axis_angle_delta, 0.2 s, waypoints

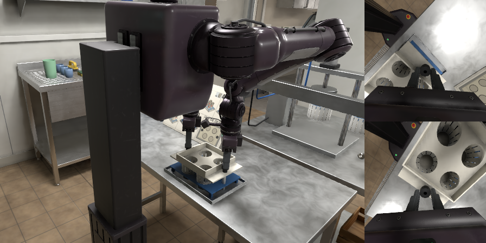R 288 -73 979, 0 0 -100, 72 69 0, 27. L 285 127 979, 0 0 -100, 72 69 0, 26. Base. Camera -412 -619 1501, 61 69 -39, 76 -65 4

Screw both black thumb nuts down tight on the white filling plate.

right position: 0.0 0.0 0.1; rotation: 0.00 0.00 -1.00 27.0; gripper: 2.1
left position: 0.0 0.1 0.0; rotation: 0.00 0.00 -1.00 27.5; gripper: 2.1
base: 0.0 0.0 0.0
